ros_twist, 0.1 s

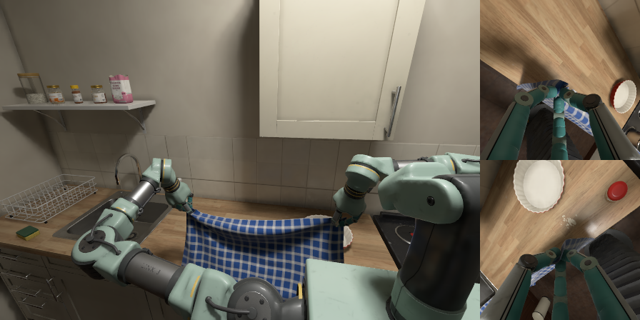R 464 0 309, 32 9 -94, -91 -24 -33, 1, tips 0 -8 148, 3 6 148, -9 6 149. L 460 565 293, 44 -8 -89, 86 -24 45, 4, tips 0 7 147, 11 -6 147, -8 -7 147. Camera -209 175 786, 90 23 -37, 23 -97 -3

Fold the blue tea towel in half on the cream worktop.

right_twist: {linear: {x: 0.178, y: -0.001, z: -0.055}, angular: {x: 0.00, y: -0.20, z: -0.01}}
right_gripper: {position: 0.011}
right_thumb: {thumb_x: 0.000, thumb_y: 0.000, thumb_z: 0.000}
right_index: {index_x: 0.000, index_y: 0.000, index_z: 0.000}
right_middle: {middle_x: 0.000, middle_y: 0.000, middle_z: 0.000}
left_twist: {linear: {x: 0.181, y: 0.001, z: -0.050}, angular: {x: 0.05, y: -0.24, z: 0.01}}
left_gripper: {position: 0.002}
left_thumb: {thumb_x: 0.000, thumb_y: 0.000, thumb_z: 0.000}
left_index: {index_x: 0.000, index_y: 0.000, index_z: 0.000}
left_middle: {middle_x: 0.000, middle_y: 0.000, middle_z: 0.000}
